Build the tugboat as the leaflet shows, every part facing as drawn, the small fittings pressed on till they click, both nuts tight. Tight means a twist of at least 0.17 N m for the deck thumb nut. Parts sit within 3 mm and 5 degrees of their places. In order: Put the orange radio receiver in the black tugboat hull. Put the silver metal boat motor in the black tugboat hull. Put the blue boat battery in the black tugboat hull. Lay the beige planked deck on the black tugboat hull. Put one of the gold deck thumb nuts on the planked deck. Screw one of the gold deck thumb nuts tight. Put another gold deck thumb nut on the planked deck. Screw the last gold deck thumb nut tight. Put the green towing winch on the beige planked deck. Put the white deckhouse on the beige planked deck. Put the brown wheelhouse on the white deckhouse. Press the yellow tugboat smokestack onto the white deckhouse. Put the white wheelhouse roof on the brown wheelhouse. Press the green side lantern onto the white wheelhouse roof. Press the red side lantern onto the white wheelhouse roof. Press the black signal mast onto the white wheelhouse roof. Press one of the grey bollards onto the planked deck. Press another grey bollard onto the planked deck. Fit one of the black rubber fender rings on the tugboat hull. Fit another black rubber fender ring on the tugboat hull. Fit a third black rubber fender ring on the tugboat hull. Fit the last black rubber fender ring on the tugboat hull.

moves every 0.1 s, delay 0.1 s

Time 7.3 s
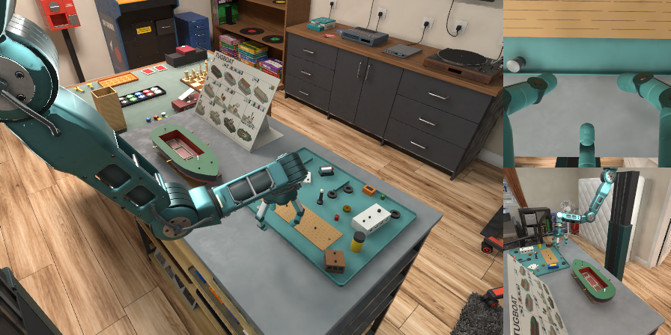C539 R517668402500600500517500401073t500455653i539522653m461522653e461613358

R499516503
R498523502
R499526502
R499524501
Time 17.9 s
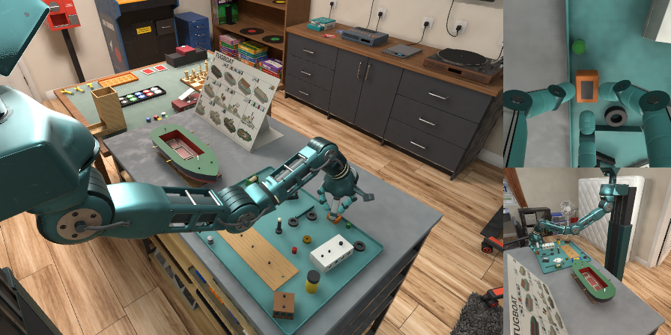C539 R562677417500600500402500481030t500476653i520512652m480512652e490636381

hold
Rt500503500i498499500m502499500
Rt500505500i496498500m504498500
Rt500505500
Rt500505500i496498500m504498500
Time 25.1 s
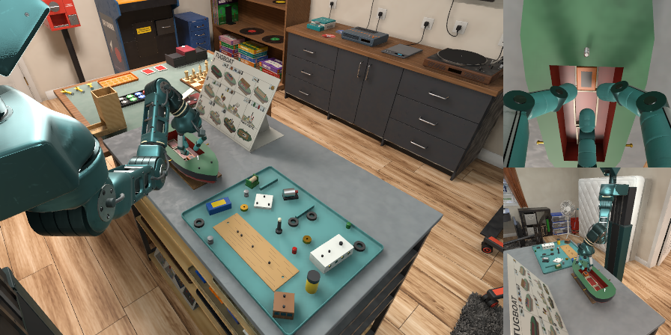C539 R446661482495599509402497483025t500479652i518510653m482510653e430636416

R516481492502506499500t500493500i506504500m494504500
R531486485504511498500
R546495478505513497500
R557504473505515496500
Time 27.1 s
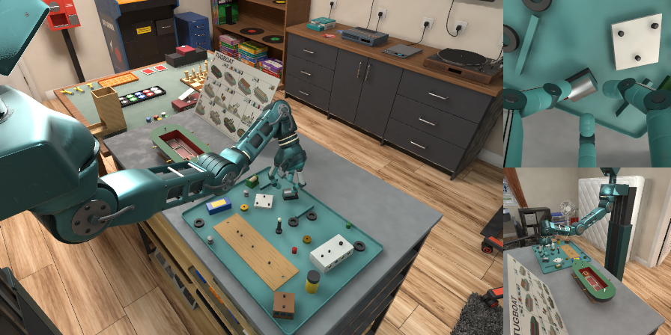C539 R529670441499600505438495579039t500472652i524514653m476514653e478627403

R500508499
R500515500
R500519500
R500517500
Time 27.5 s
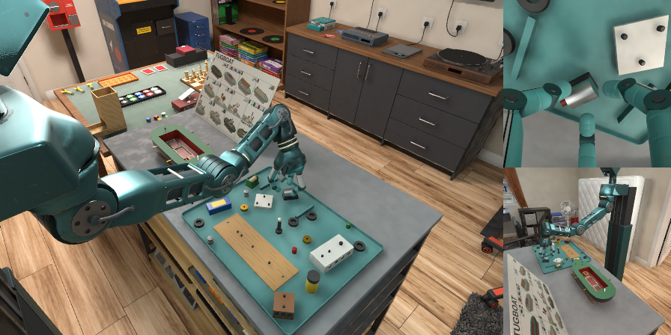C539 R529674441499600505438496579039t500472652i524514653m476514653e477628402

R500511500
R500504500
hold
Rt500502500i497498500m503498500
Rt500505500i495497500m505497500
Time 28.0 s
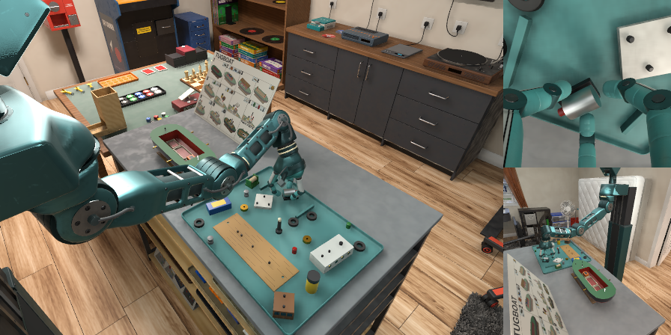C539 R529678441499600505438495579039t500472652i524514653m476514653e477630402

hold
Rt500505500i495497500m505497500
Rt500505500m501499500
Rt500503499i495497498m506497498
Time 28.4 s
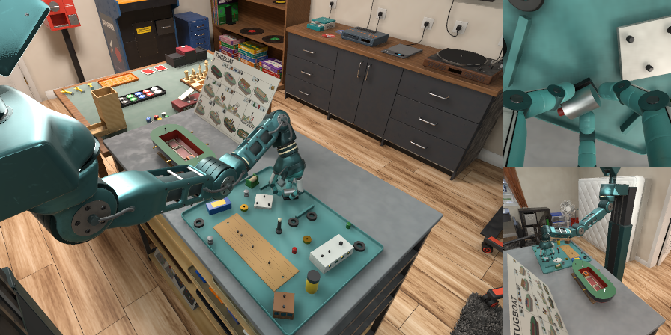C539 R529678441499600505438495578030t500476652i519511653m480512653e477630402

Rt500507496i491495495m511494494
Rt500510495i488493493m515491492
Ri491495495
Rt500508497i494496497m511494495
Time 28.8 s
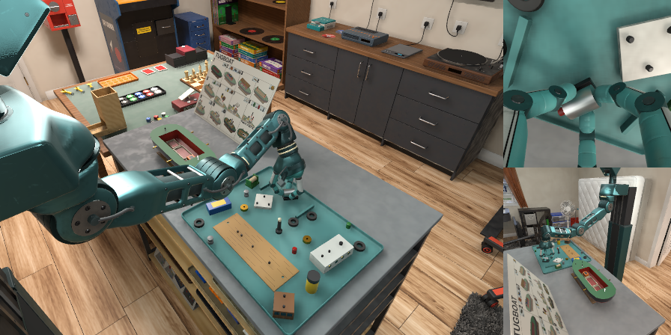C539 R529678441499600505438495578024t500478652i515509651m481511652e477630402

Rt500506498i496498498m509495496
hold
hold
R500491500
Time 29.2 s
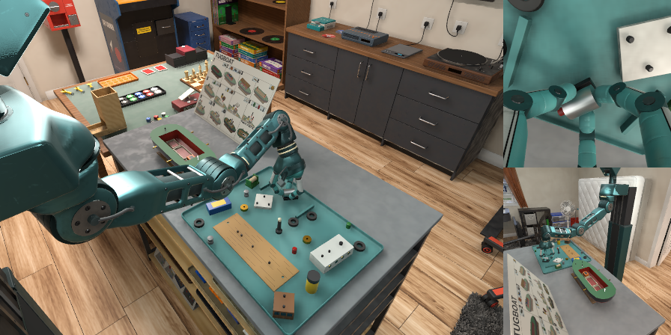C539 R529678441499600505438496578024t500477652i515509651m481511652e477630402

R500480500500498500500
R499463501500489500500
R494451503499479500500
R477456514499472499500t500508497i495497498m510493495
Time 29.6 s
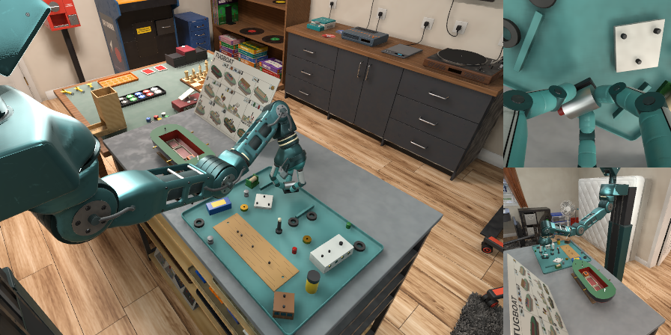C539 R529668441499600505430495572024t500477652i515509651m481511652e477629402

R459471526500469499500t500509496i494496497m512493494
R446487533500469500500t500510495i492495496m513492493
R442495536500471500500m513492493
R441499536499472500500t500509496m513492493
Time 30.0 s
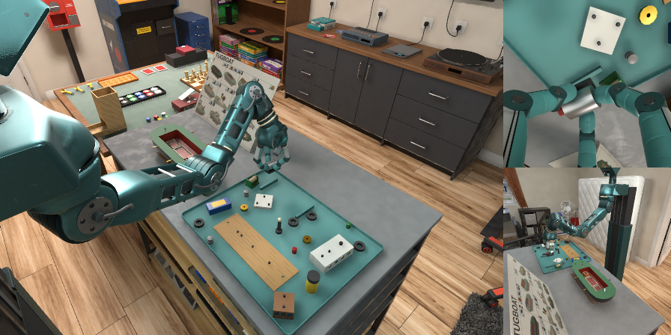C539 R512657452498600504407497536024t500478652i515508650m481511652e469631407

R442499535500472500500m513492493
R442499536500472501500
R442499536500472501500
R441498536500472500500
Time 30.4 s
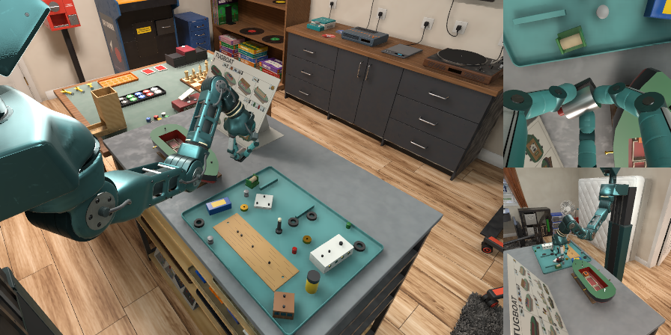C539 R485657469496600501400497491023t500478651i515508650m481511652e451633414

R442498536501473500500
R442498536501473500500i493496497m513491493
R443499535501472501500m513491493
R442499536501472501500m512491493
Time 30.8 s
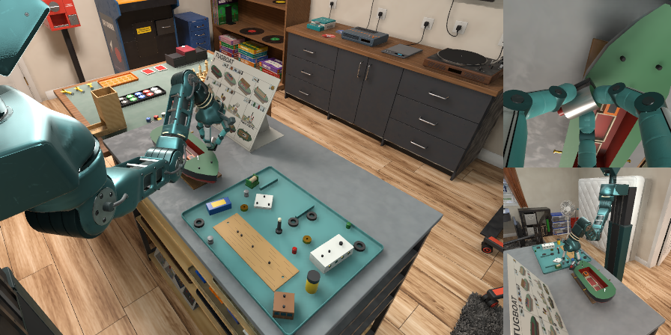C539 R463656483497600500410497457023t500478651i514508650m481511652e441631418

R442499536501472500500m512491493
R442498536501472500500m512491493
R444500535501472500500m512491493
R453512529501472501500i494496497m512491494
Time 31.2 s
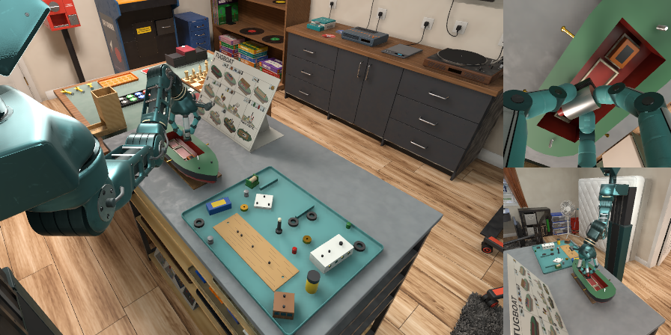C539 R439656498497600499434497425023t500478651i514508651m481511652e430622423

R466524521501474501500m512491494
R483528512501481501500m512491494
R495522505502489501500m512491493
R502513501m512490493
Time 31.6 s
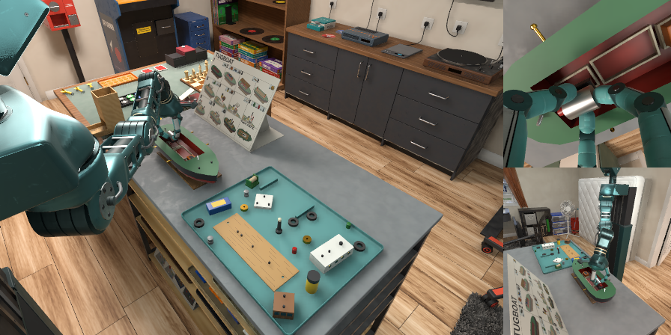C539 R427665506497600497462496408023t500478651i514508651m481511652e424615425

Rm512490493
R501500500501500500500m512490493
Rm512490493
Rm512490493
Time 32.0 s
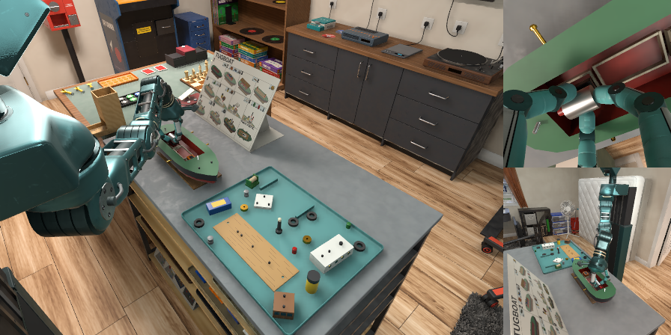C539 R427667506496600499464498407023t500478651i514508651m481511652e425618425

Rt500510496m512490493
R501500500501500501500m512490493
R501502500m512490493
R501505500m512490493
R500506500m512490493
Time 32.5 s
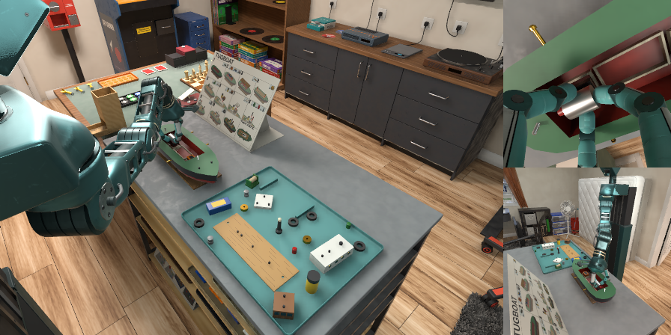C539 R427667506496600500464498407023t500478651i514508651m481511652e425619424

R500504500m512490493
Rm512490493
Ri494496497m512490493
Ri494496497m512490493
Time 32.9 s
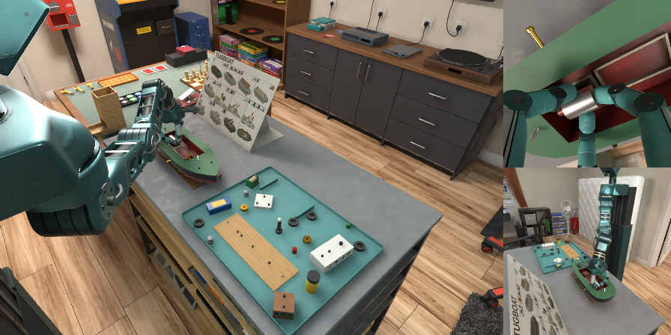C539 R427669506495600500464498407023t500478651i514508651m482511652e425619424

Rt500507497i496497498m509492495
Rt500503499i499499499m503497498
Rt500499500i501500500m499500500
Rt500499500i501501500m499501500
Rt500499500i501501500m499501500
hold
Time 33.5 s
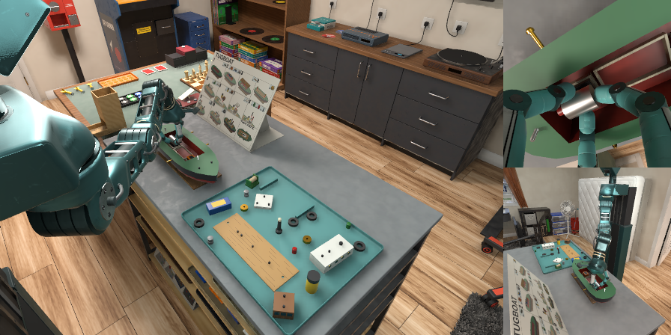C539 R427669506495600500464498407026t500476652i515509651m481511652e425619424

R500499500
R500494500
R500489500m498501500
R500485500501500500500i503502500
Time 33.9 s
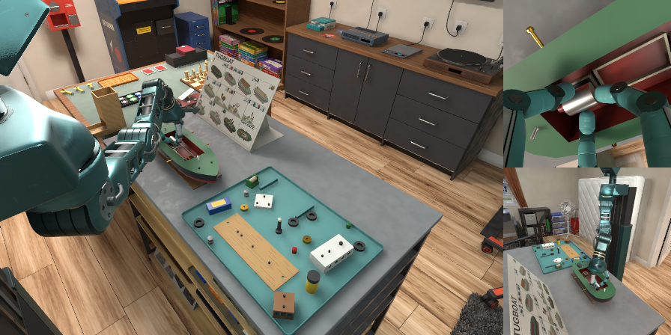C539 R427668506495600500464498407027t500476652i516509651m480511652e425619424

R500486500i504503501
R500491500t500499500i505503501
Rm499501501
Ri502501501
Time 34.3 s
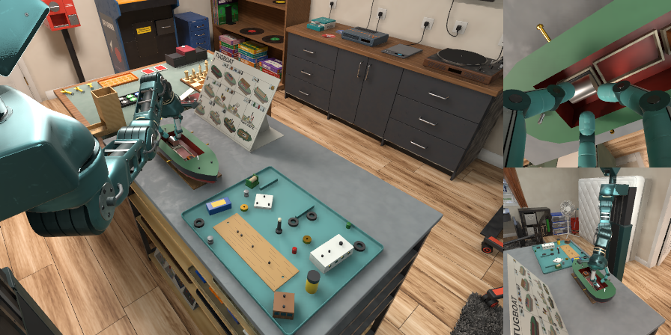C539 R427663506495600501464499407031t500476652i520511651m479512652e425618424

hold
Rt500500501
R500497500
R500493500e500492500
R500488500e500487500
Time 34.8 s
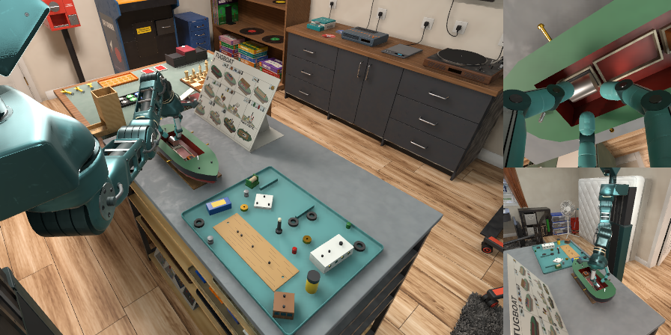C539 R427662506495600500464499407034t500475653i522512652m478513653e425618424

R500483499e500482500
R500480499e500479500
R500474500e500475500
R500471500e500474501
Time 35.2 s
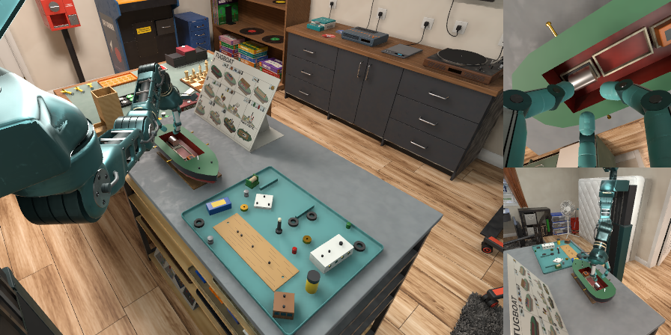C539 R427655506495600500464499407034t500475653i522512652m478513653e425611424

R500472500e500475501
R500474500e500476501
R500477500e500477500
R500477500e500477500
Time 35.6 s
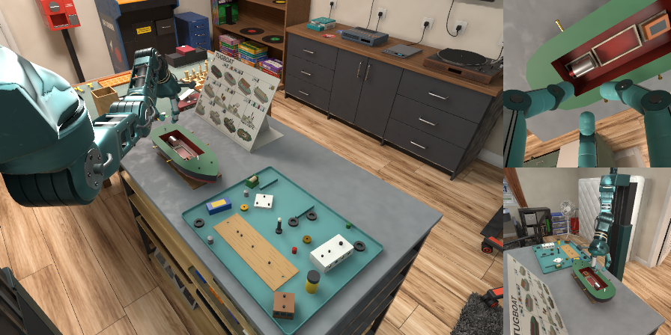C539 R427643506495600500464499407034t500475653i522512652m478513653e425600425

R500478500e500477500
R500479500e500478500
R500478500e500478500
R501477499e500478500
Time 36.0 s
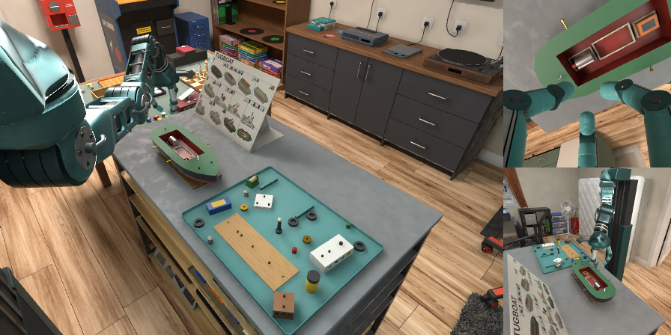C539 R427634506495600500464499407034t500475653i522512652m478513653e425591425

R501476499e500477500
R500477500e500477500
R500479500e500478500
R500478500e500477500
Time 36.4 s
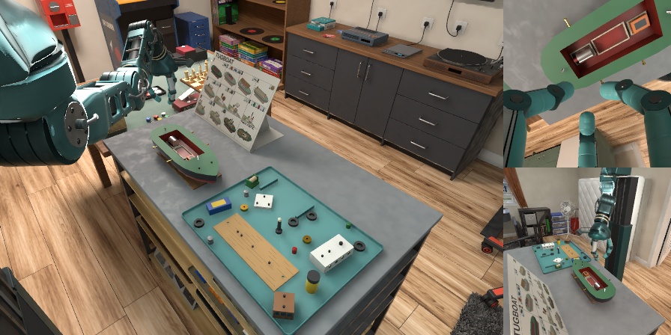C539 R427623506495600500464499407034t500475653i522512652m478513653e425579425

R500477500e500476500
R500476500e500476500
R500477500e500477500
R500477499e500478500
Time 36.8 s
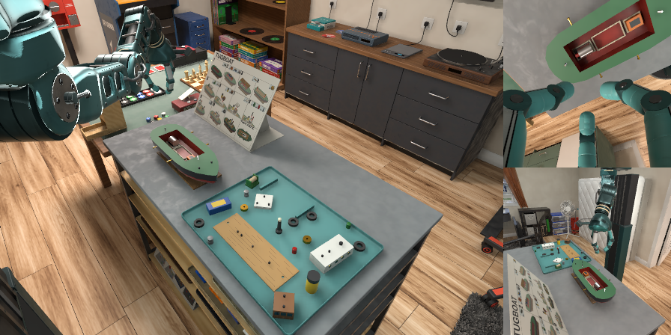C539 R427615506495600500464499407034t500475653i522512652m478513653e425572425

R500477500e500477500
R500479500e500477500
R500482500e500478500
R500487499e500484499
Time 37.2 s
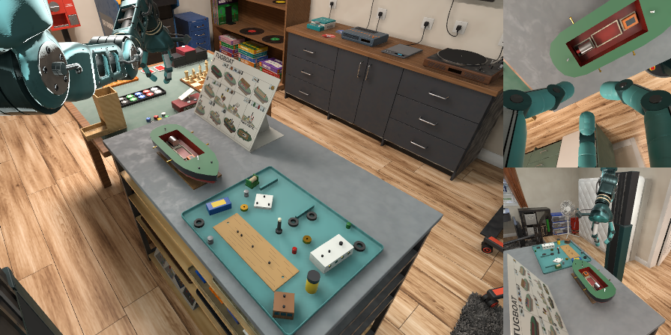C539 R427606506495600500464499407034t500475653i522512652m478513653e425562425

R500493499
hold
hold
hold
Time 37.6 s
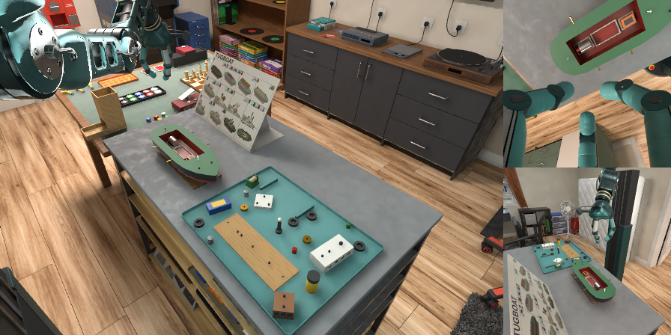C539 R427603506495600500464499407034t500475653i522512652m478513653e425558424

hold
R504496495500504500500
R509496489500508500500
R518502475500514500500
R527510461500519500500
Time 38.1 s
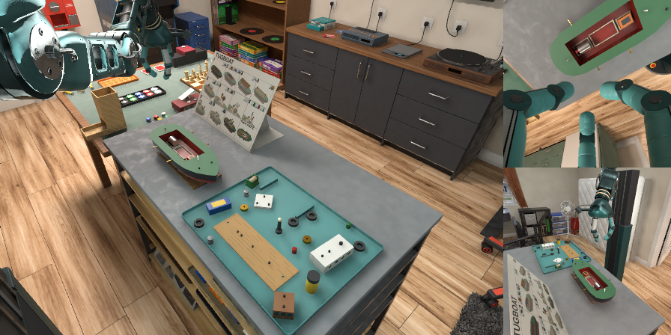C539 R429602504495600501459499409034t500475653i522512652m478513653e426561423

R534516451499524499500
R538517448499526499500
R538517447499526500500
R538517447499526500500
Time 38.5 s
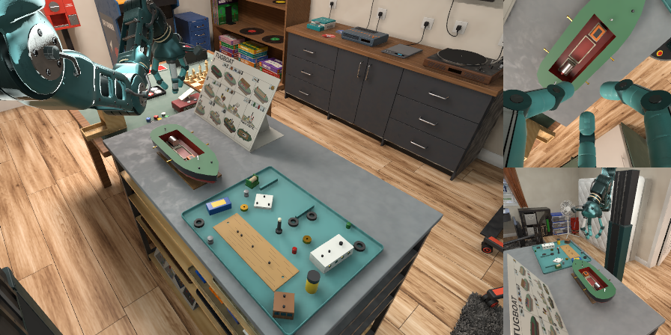C539 R443608483497600503429500429034t500475653i522512652m478513653e431585410

R537518447498527499500
R538518447498527499500
R538517446498527500500
R538517446498527500500
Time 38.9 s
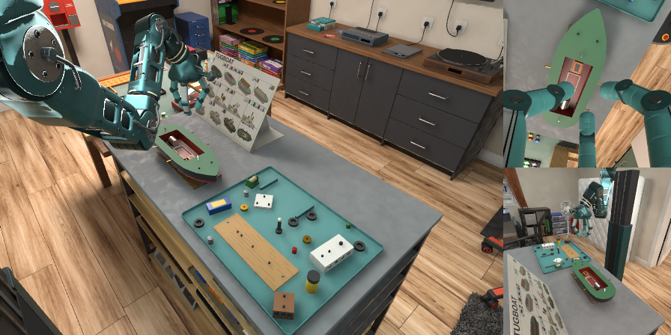C539 R456615464498600504410500456034t500475653i522512652m478513653e435595400

R538517447498527500500
R538518447498526499500
R538518447499526499500
R538517447500525498500
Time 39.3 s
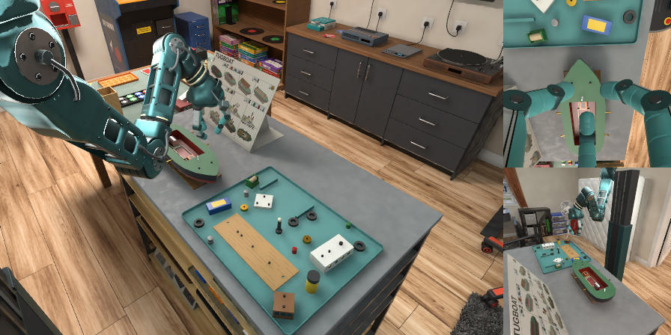C539 R472622441499600503400499493034t500475653i522512652m478513653e440603387

R538517447500525498500
R537517447500524498500
R537517447500525498500
R538517448499525499500
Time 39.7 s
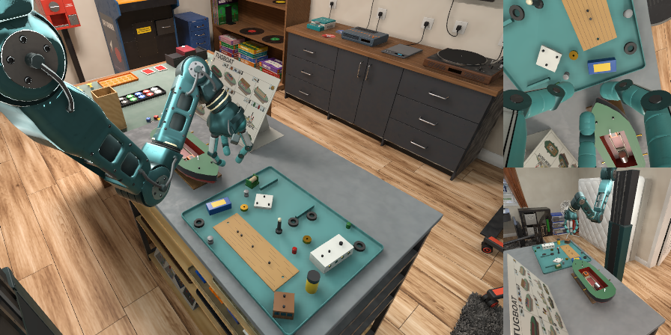C539 R489630416502600504405501533034t500475653i522512652m478513653e444610371

R538517448499526500500
R537517448499527501500
R537517448498527501500
R537517448498527502500
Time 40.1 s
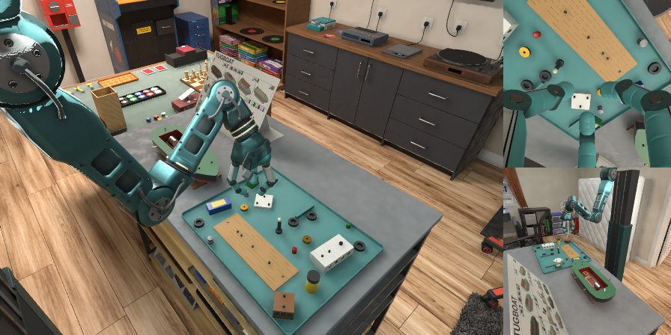C539 R502636397503600503422500562034t500475653i522512652m478513653e448611365

R536516451498527502500
R532514456498524502500
R523512469499517501500
R513510483499511500500
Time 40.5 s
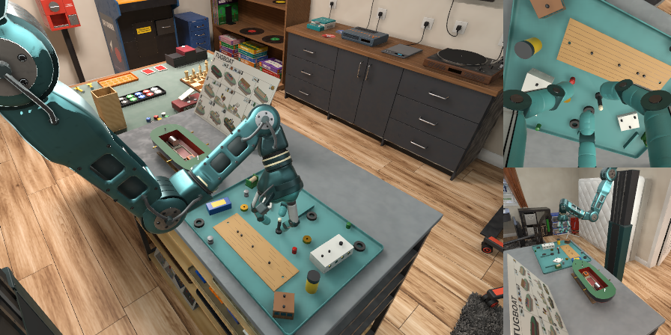C539 R518643374499600500453499588034t500475653i522512652m478513653e457610359

R505506494
hold
R499500500500500499500
hold
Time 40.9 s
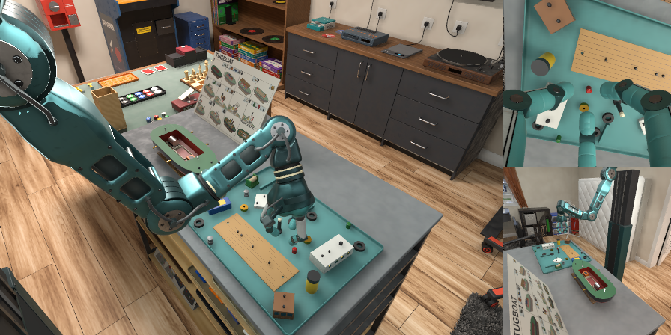C539 R520646371499600500459500591034t500475653i522512652m478513653e458610359

hold
hold
B500500503
B500500509
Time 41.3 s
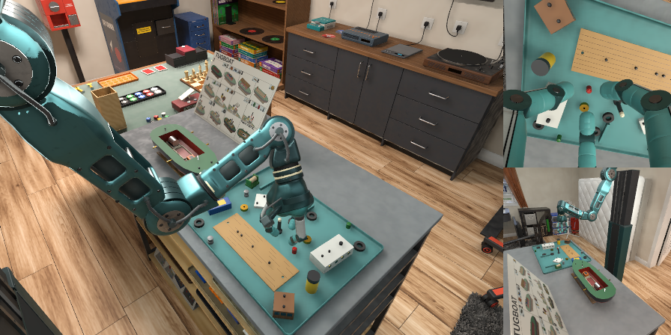C539 R520646371500600500459500591034t500475653i522512652m478513653e457610359

B500500518
B500500525
R500500501 B500500532
B500500538
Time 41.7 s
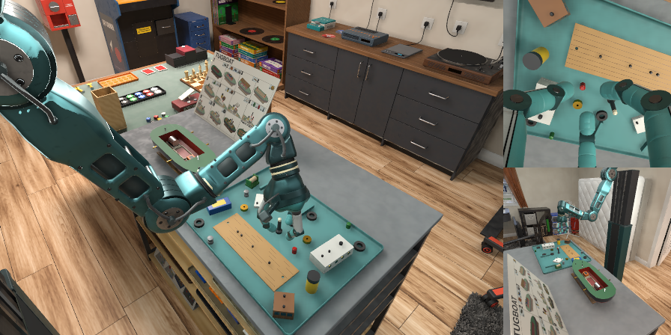C539 R518646376500600500455500589034t500475653i522512652m478513653e456610361

B500500545
R499499501 B500500550
B500500556
B500500562
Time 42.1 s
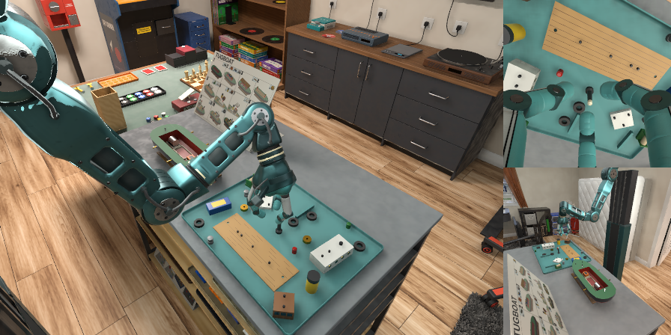C539 R511646389500600500444500583034t500475653i522512652m478513653e452610366

B500500567
B500500571
B500500575
B500500579
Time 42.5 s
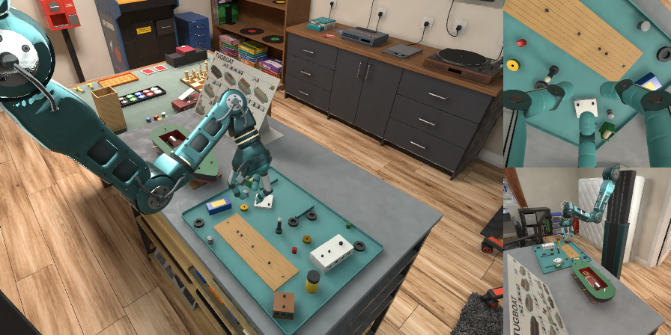C539 R498645407500600500429500571034t500475653i522512652m478513653e445610373

B500500582
B500500585
B500500586
R499500500 B500500588
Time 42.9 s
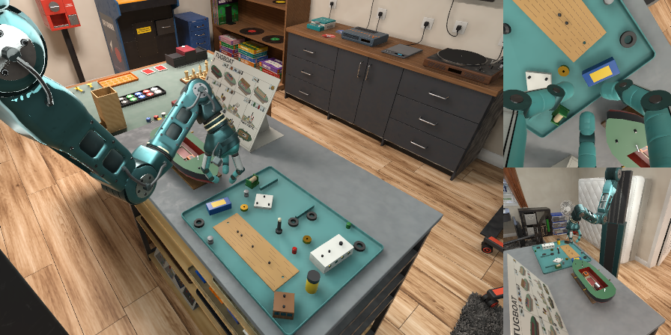C539 R478645425500600500415500552034t500475653i522512652m478513653e434610379

B500500589
B500500589
R500500500 B500500588
B500500587
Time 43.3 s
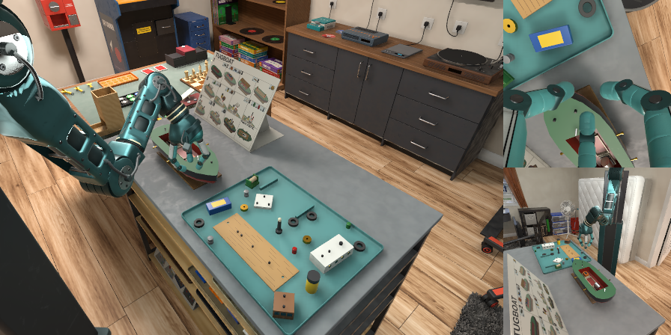C539 R448645440500600500403500526034t500475653i522512652m478513653e417610384

B500500585
B500500583
B500500580
B500500577
